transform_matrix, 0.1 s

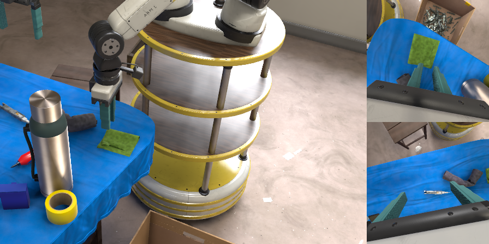R 539 -425 245, 0 0 -100, 0 100 0, 110. L 640 -84 99, 0 0 -100, 99 14 0, 26. Camera 1474 379 910, -74 -21 -64, -36 93 10
right matrix: -1.000 -0.001 -0.002 0.539 -0.001 1.000 0.001 -0.425 0.002 0.001 -1.000 0.245; gripper: 0.110
left matrix: -0.139 0.990 -0.003 0.640 0.990 0.139 0.002 -0.084 0.002 -0.002 -1.000 0.099; gripper: 0.026

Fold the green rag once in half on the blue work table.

right matrix: -1.000 -0.001 -0.001 0.538 -0.001 1.000 0.000 -0.425 0.001 0.000 -1.000 0.245
left matrix: -0.168 0.986 -0.004 0.637 0.986 0.168 -0.002 -0.078 -0.001 -0.004 -1.000 0.055; gripper: 0.022
